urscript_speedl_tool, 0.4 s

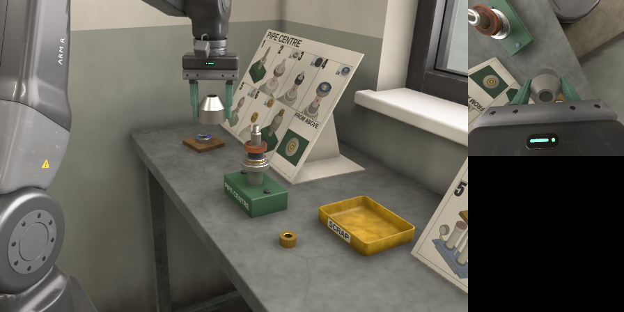R -46 281 897, 0 100 0, -100 0 5, 58. Base. Camera 425, 0 39 92, 100 0 0

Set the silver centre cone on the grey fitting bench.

speedl(in_tool([-0.033, 0.021, 0.137, 0.00, 0.01, 0.00]), a=5)
rq_move(145)
set_base([0.000, 0.000, 0.000])
